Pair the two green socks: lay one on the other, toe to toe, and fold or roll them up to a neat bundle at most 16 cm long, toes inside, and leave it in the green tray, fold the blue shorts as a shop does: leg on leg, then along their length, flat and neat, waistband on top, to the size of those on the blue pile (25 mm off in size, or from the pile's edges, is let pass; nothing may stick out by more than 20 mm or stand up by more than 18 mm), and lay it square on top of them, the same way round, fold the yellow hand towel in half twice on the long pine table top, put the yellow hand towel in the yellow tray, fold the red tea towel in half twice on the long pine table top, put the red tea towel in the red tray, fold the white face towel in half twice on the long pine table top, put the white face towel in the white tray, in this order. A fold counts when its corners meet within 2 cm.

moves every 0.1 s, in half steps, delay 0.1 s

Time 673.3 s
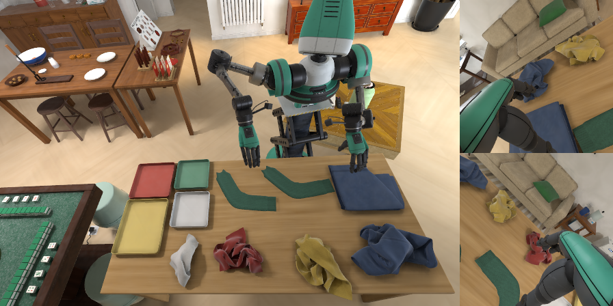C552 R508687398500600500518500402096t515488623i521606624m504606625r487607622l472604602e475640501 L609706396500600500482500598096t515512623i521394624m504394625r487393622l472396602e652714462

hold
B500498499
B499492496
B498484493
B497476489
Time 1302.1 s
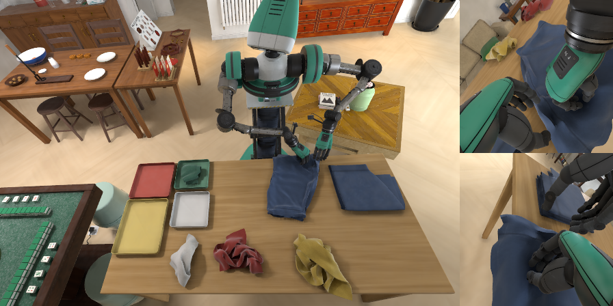C552 R580771446500600500587500451006t515536625i521557625m504557625r488558621l473560609e477702463 L598752441500600500543500590050t515485624i521421625m504420625r488420622l472418610e669683519

L496482489500500500500
Ri500502500 L493482488
L491482488
L494484489
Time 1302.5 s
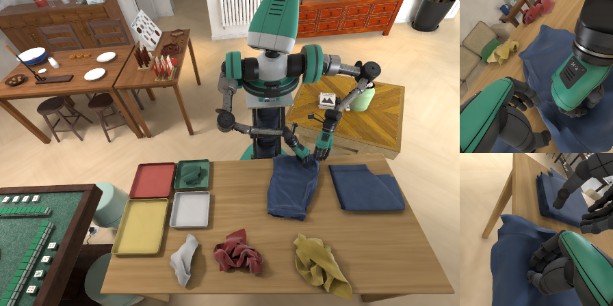C552 R580771446500600500587500451006t515536624i521557625m504557625r488558621l473560609e477702463 L597749439500600500544500590050t515485624i521421625m504420625r488420622l472418610e669685518

Rt500502499i500499500m500501500r500495500l500496500 L497488493
Rt501506498i500496499m500499499r500494500l500494500 L500492494
Rt501511496i500494498m500498499 L499496496
Rt502513496i500493498m500497499 L499498498
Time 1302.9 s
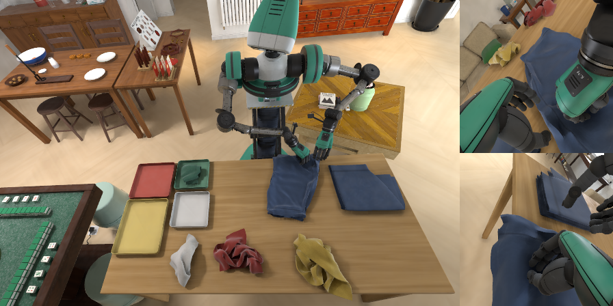C552 R580771446500600500587500451004t515538623i521556625m504557624r487555622l473557609e477702463 L596746437500600500544500590050t515485624i521421625m504420625r488420622l472418610e668687517

Rt501511497 L499498498
hold
Rt501504499
Rt501501500i499497499m500500501r500499500l500499500
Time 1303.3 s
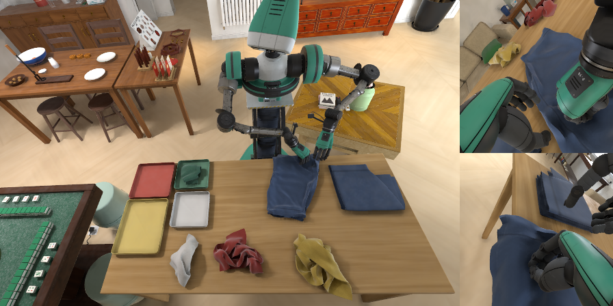C552 R581771446500600500587500451000t515546621i521554624m504555623r488552621l473554609e477702463 L596746437500600500544500590050t515485624i521421625m504420625r488420622l472418610e668688517

Rt500498501i499498500
Rt500498501
Rt500497501i500499500r500499500
Rl500499500
Rt500497501m500501501r500499500
Ri500501500r500500501l499500501 L500500500t500496500i500503500m500504500r500504500l500502500
R496502501t500491502i500507501m500507502r499508501l498508501 L503502501500502500500t500494500m500501500l500504500
R496496501t500481502i500516501m500515501r499519501l498516501 L503502501498508501500t500499500i500500501r500501500l500501500
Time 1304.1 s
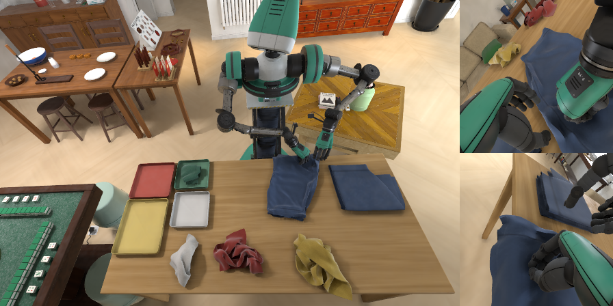C552 R581771446500600500587500451000t515543623i521554625m504554624r487551622l472553609e477702464 L596746437500600500544500590047t515484624i521422625m504422625r488422622l472419610e668688517

R496486500500498500500t500477502i500520501m500516501r500522500l500519500 L507504502498514501500t500497500i500501500m500501500r500501500l500502500
R496474500t500479500i500519500m500517500r501516499l501517499 L510506503498520501500t501487498i500507499m500505499
R494466500500498500500t500488500m500511500r501510499 L513508506499526503500t500500501i500502500m500503500
R492464501t500496500i500504500m500505500l501506499 L513510506499528503500
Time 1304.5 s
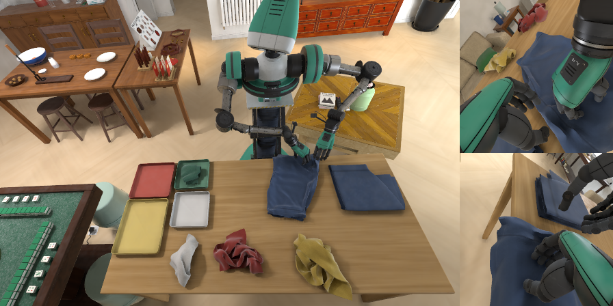C552 R580768446500600500588500452039t515519625i521574625m504573625r487573622l472574609e475701463 L598747437499600499554501584035t516476623i521427625m504425625r488424622l472422610e669684518

R489468500500496500500i500499500r500502500 L511510507498530501500t499507501
R487474500500494500500t500502500 L507510506498530501500t500503500i500499500
R483478500500494500500i500499500 L504508505497530503500
R479484501502494499500 L500508506497530503500
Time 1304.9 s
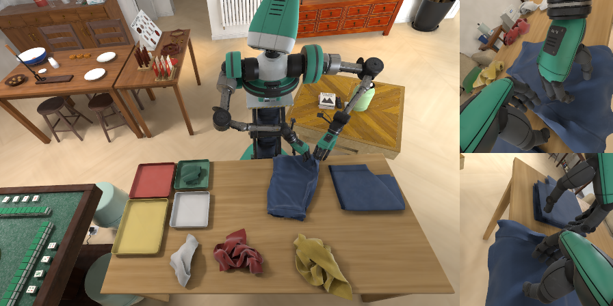C552 R577761447500600499589500455043t515518625i521575625m504576625r488576622l473577609e472697462 L600749438498600498571503570042t515481625i521425625m504425625r488424622l472422610e670679518

R474486499502494499500 L498510507499530503500
R468486499499492498500e468478501 L496512508501530502500
R461486499499490498500 L499512509501532502500
R455488500499488498500 L500510511498532501500
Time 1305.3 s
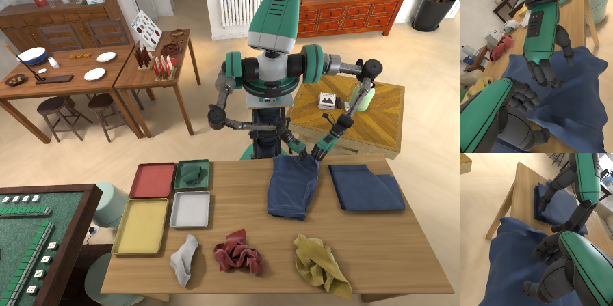C552 R571758446501600499592499460042t515518625i521575625m504575625r488576622l473578609e466694462 L599751440495600498585505552042t515482625i521425625m504425625r488424622l472422610e669682518

R449492502499486498500 L499510513498530501500
R445492501499484496500 L497512516500530500500
R441494501500484496500 L497512516501530502500
R440496499500484496500 L497512514501530502500
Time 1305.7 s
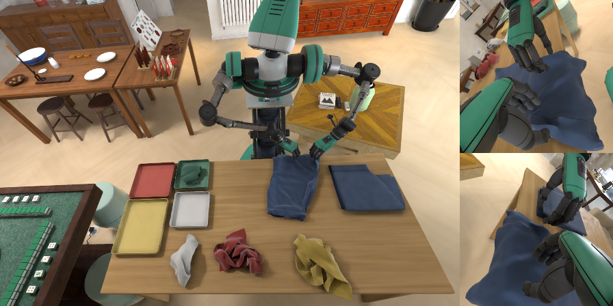C552 R560756447504600498595496470042t515518625i521575625m504575625r488576622l473578609e455690465 L599754443494600498595506532042t515482625i521425625m504425625r488424622l472422610e668686517

R447496501499486496500 L498510511500526500500
R455498500499488498500 L500508511500520500500
R468500501501490497500 L499506509500512500500
R481500501 L500504504500508500500
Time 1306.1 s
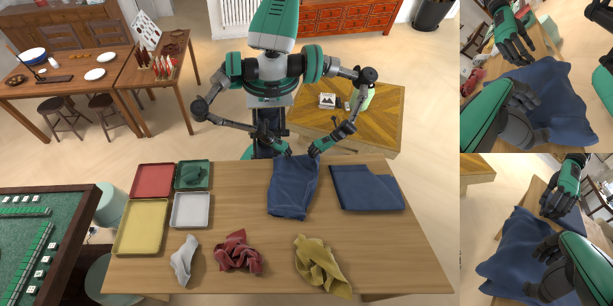C552 R550756447506600498598494479042t515518625i521575625m504575625r488576622l473578609e445686470 L599756445493600499599507515042t515482625i521425625m504425625r488424622l472422610e667691517

R492500501500498500500
hold
hold
R500504500 L498502501
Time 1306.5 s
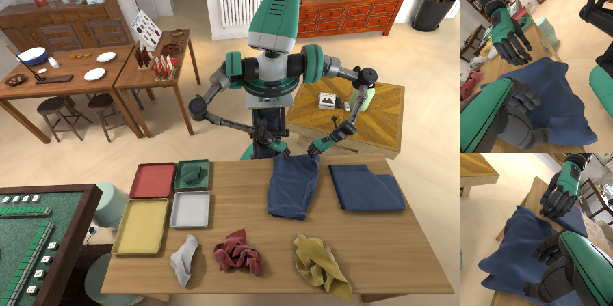C552 R548756447507600498598493481042t515518625i521575625m504575625r488576622l473578609e443685472 L599756445493600499599507512042t515482625i521425625m504425625r488424622l472422610e667692516

R500510500 L496508501
R500518500501500502500e507502495 L494518500
R502524499e511504494 L491524499
R502530499501500502500 L490530497501500497500
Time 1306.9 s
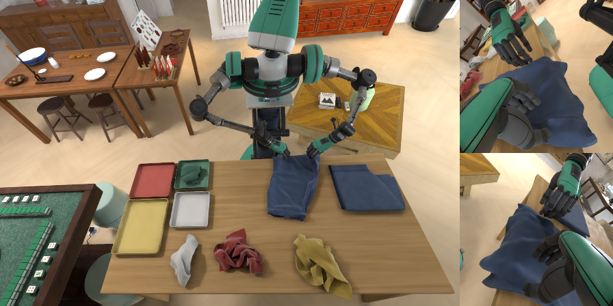C552 R548759447506600499598494481042t515518625i521575625m504575625r488576622l473578609e444685471 L598759446493600499599507512042t515482625i521425625m504425625r488424622l472422610e666693516

R502532499 L489532500
R500532500 L492530501499500498500
R500528500 L496528501
R500524500 L498526501
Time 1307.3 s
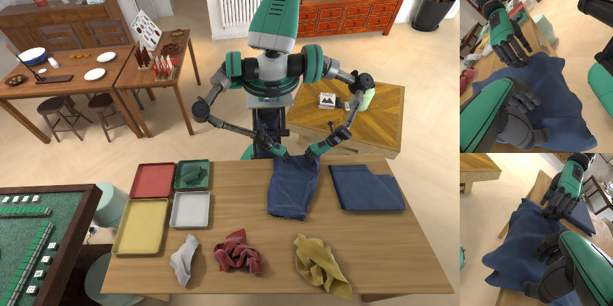C552 R548765447505600499598495481042t515518625i521575625m504575625r488576622l473578609e446688471 L596765445495600500599506512042t515482625i521425625m504425625r488424622l472422610e664698515

R500522500 L500522500
R498522501 L500520500
R500518500 L500518500
R500514500 L500514500
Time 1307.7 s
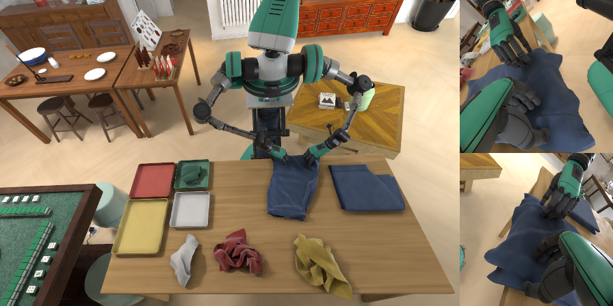C552 R548770447505600499598495481042t515518625i521575625m504575625r488576622l473578609e447691471 L596770445494600499599506512042t515482625i521425625m504425625r488424622l472422610e662701515

R500510500 L500510500
R500506500 L500510500
R500506500501500502500 L500512500
hold
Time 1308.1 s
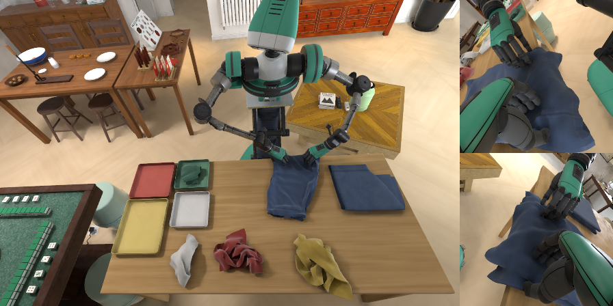C552 R548771447505600499598495481042t514518624i521575625m504575625r488576622l473578609e447691471 L596771445495600499599505512042t515482624i521425625m504425625r488424622l472422610e662702515

Rt501500500 Lt499500500
Ri501500500
hold
Rr500499500l500498500 Lr500501500l500499500
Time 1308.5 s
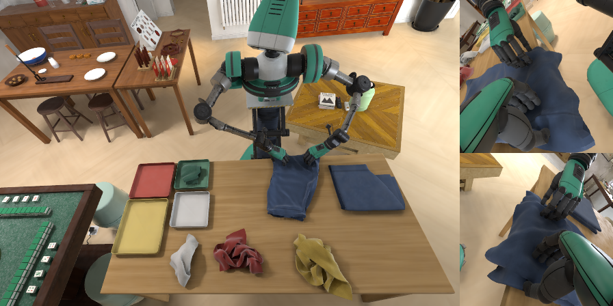C552 R548771447505600499598495481042t515518624i521575625m504575625r488576622l473578609e448691471 L596771445496600499599505512042t515482624i521425625m504425625r488424622l472422610e662702515

R500506500t501505500i500495500m500495500r500495500l500494500 Lt500496500i500505500m500505500r500506500l500504500
Rt500505500
Rr500495500l500494500 Li500505500m500505500r500506500
Rt500505500i500495500m500495500r500495500l500495500 Li500505500m500505500r500506500l500504500
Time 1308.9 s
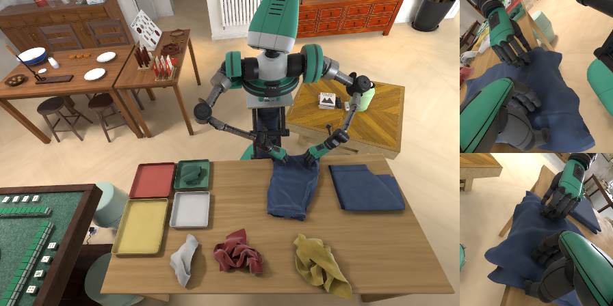C552 R548771447505600499598495481036t515521624i521572625m504572625r488571622l473572609e448692471 L596771445496600499599504512038t515481624i521428625m504429625r488429622l472425610e662702515

Ri500495500m500495500r500495500l500495500 Li500505500m500505500r500506500l500504500
Rt501505500i500495500m500495500r500495500l500495500 Lt499501500i500505500m500505500r500506500l500505500
Rt501505500i500494500m500495500r500495500l500496500 Li500506500m500505500r500506500l500505500
Rt501506500i500494500m500495500r500495500l500495500 Li500506500m500505500r500506500l500506500
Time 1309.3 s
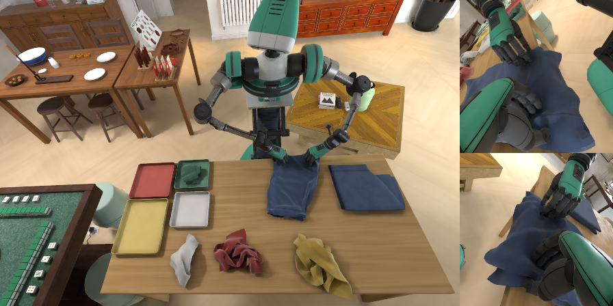C552 R549771447505600499598495481030t515524625i521568626m504568625r488566622l472566609e448692471 L596771445496600499599505512033t516481624i521433626m504434625r488436622l472430610e662702515

Rt500506500i500494500m500494500r500495500l500496500 Li500506500m500505500r500506500l501506500
Rt500506500i500492500m500494500r500495500l500496500 L503510501i500507500m500505500r500506500l501506500
Rt500506499i500492499m500494499r500495500l500496500 Li500507500m500506500r500506500l500506500
R496508500t500507499i500496499m500493499r500495500l500496500 Li500507500m500506500r500506499l500506500
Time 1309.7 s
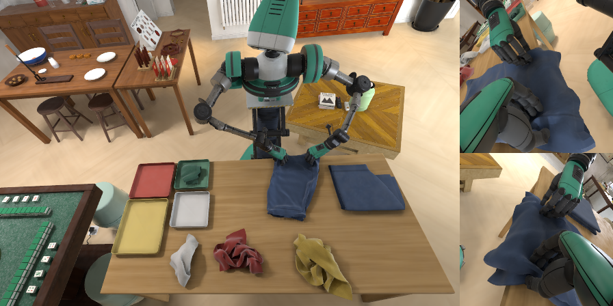C552 R549771447506600499598494481021t515529625i521565627m504563626r488560622l472561609e448692471 L596771445495600499599505512028t515482624i521439626m504439626r488443622l473437610e662702515

Rt500507499m500494499r500494500l500496500 Li500508499m500506500r500506499l500506500
Rm500494500r500494500l500496500 Li500509498m500506499r500506500l500506500
Rt501506500m500499499r500494499l500496500 Li500509498m500507499l500506500
Rt501506500r500493499l500496500 Lm500507499r500503500l500506499
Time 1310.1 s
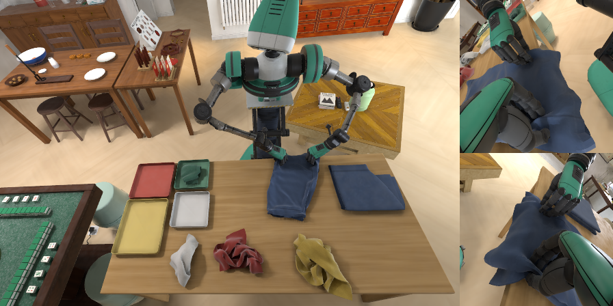C552 R549771447506600499598494481014t514533625i521564626m504560626r487555623l472556609e448692471 L595771445495600499599505512022t515482624i521447626m504444626r488450622l472445610e662702515

Rt501506500r500493499l500495500 Li500504499m500506499l500506499
Rt501507499l500495500 Lt500490499m500503498
Rt501508499r501498499l500496500 Lt501479497i499507497m500505497r500501500
R496504500t502508498i499494499r501504498l500503500 L504506499t502470493i498512495m501507496
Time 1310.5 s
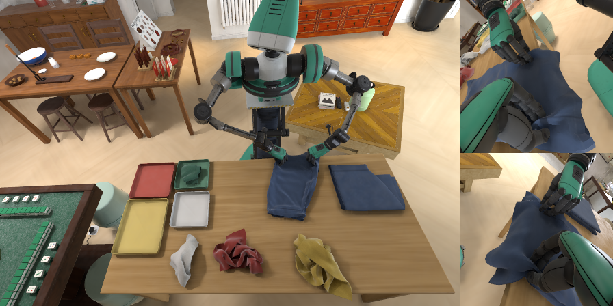C552 R549771447506600498598494482012t514536625i521565626m504560625r486551623l472551609e448692471 L596771445495600499599505512015t515480624i521451625m504448625r488452622l472451609e662702515

R495500498501502502500t503517494i499489497m500496499r501503498l500507500 L501500497t502473493i498513495m501507498
R494492496t504525489i499484494m500493497l500506500 L500492496500498500500t502480493i499513494m501507498
R496484495500504500500t504526488i499484494m500492497r501496498 L500482494500496500500t503480493m500507498
R498476494500504500500r501496498 L499474492500496500500t502479493m500507498
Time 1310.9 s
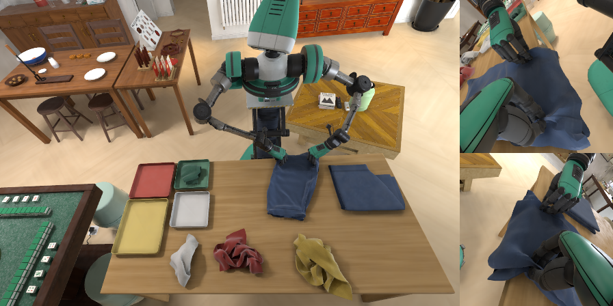C552 R548770446505600499598495481003t515543623i521561625m504561625r487556622l472556609e447691471 L596770445495600499599505513000t515467623i521454624m505453624r488453622l472451609e662702515

R496474495501504502500t503522490m501492497 L501470491500496500500t502478493m500508497
R495472493501504502500r500497499 L502470493500496500500t502478492
R497472493500506500500 L502470493500496500500t502478492
R498474494 L501470491500496500500
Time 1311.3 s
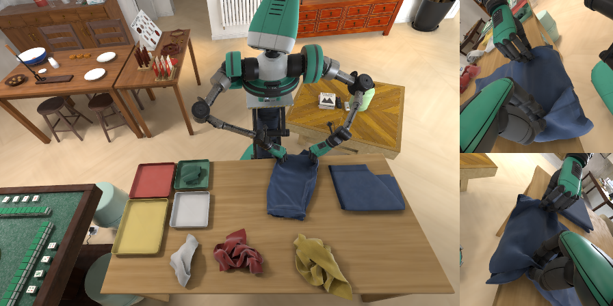C552 R548764445505600499597495477003t514543623i520562625m504561625r488555621l472556609e446689471 L596764443495600499599505516000t516466623i522453625m504453625r488453622l472451609e663700515

R496476495500504500500e495484498 L501474491500496500500
R496478495 L502476493500496500500
R499484496500502500500 L500482496
R499490498 L500488496
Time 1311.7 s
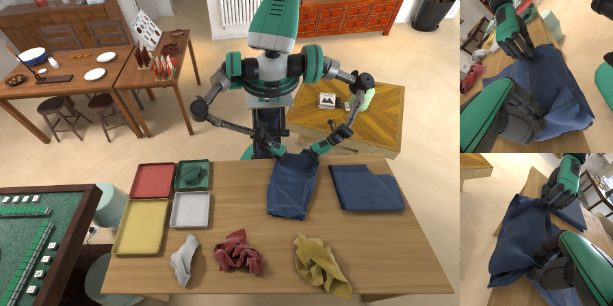C552 R547760444505600498597495475003t514543623i520562625m504561626r487555622l472556609e444686471 L596759441495600499598505519000t516465623i522453625m504453625r488453622l472451609e664698514

R497494499 L501494497
hold
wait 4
L499502503
R499504503 L498504505
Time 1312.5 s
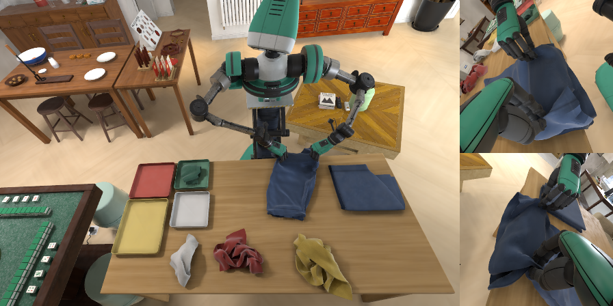C552 R547759443505600498597495475003t514543623i520562625m504561626r487555622l472556609e444686471 L596757441495600499598506519000t516465623i522453625m504453625r488453622l472451609e664697514

R500506504500498500500 L495508508500504500500
R500508504 L493512511500506500500
R500512506501496502500 L492516512500508500500
R501516508501494502500 L490520512500506500500
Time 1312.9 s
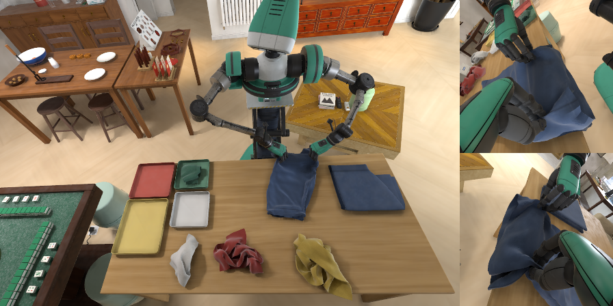C552 R547760444505600498597495476003t514543623i520562625m504561626r487555622l472556609e444686471 L595759442495600499598506517000t516465623i522453625m504454625r488453622l472451609e664698514

R502518506500494500500 L491522510500504500500
R502518506 L493522509500504500500
R502518506500498500500 L495522508
R500518506500498500500 L496522506
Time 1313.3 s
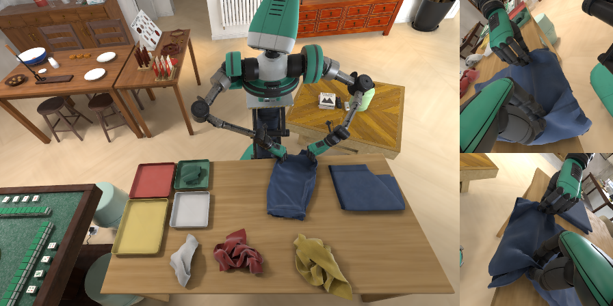C552 R548763445505600499598495479003t514543623i520561625m504561626r487555621l472556609e445688471 L593764444495600499599506513000t516465623i522453625m504454625r488453622l472451609e663700514

R500518504500498500500 L497520503
R499516503500498500500 L499518503
R501512502 L499512503
R501508502 L500508500
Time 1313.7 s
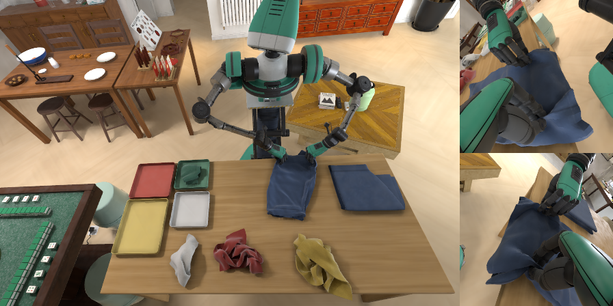C552 R548767446505600499598495481003t514543623i520561625m504561626r487554621l472556609e446689471 L592768445495600499599506512000t516465623i522453625m504454625r488453622l472451609e662702515

hold
L500500500
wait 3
Lt501482493i498511495m501503497r499497500l500497501
Lt500495498i499495500m500490500r500492500l498487502
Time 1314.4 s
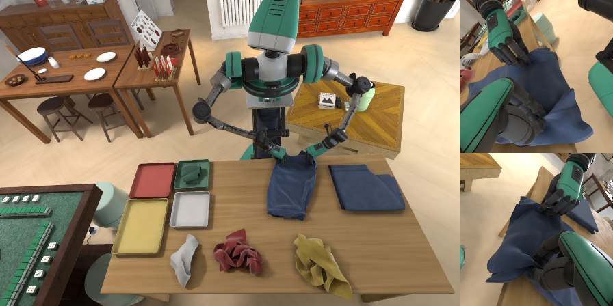C552 R548768446505600499598495481003t514543623i520561625m504561626r487554621l472556609e446690471 L592769445495600499599506512000t516465623i522453625m504454625r488453622l472451609e662703515

Lt499511501i500480502m500476501r498473502l499476501
Lt499517501i497473501m500473501r498471502l501475500
Lt499519502i498477500m500480500r500480500
Lt500510501i498487499r502493498l502492499
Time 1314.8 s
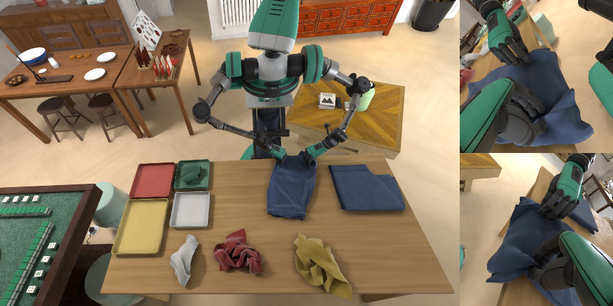C552 R548768446505600499598495481003t514543623i520561625m504561626r487554621l472556609e446690471 L592769445495600499599506512022t515472624i523437626m504434626r486431624l471430610e662703515

hold
Li500499500m500499500r501500499
hold
hold
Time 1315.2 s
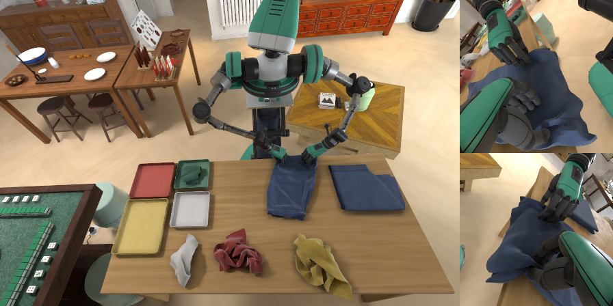C552 R548768446505600499598495481003t514543623i520561625m504561626r487554621l472556609e446690471 L592769445495600499599506512043t515482625i521424625m504425625r488424622l473423609e662703515

hold
hold
hold
L501498502
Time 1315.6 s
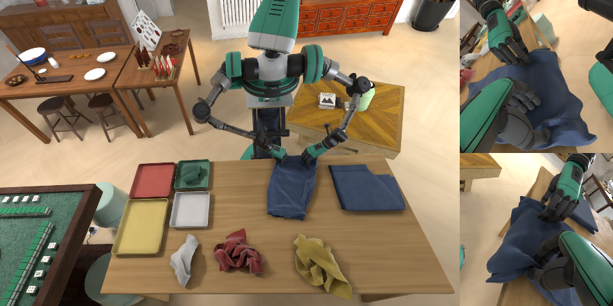C552 R548768446505600499598495481003t514543623i520561625m504561626r487554621l472556609e446690471 L592769445495600499599506512042t515482625i521425625m504425625r488424622l473422609e662703515

L503494501
L504490500
L504486500
L507482502
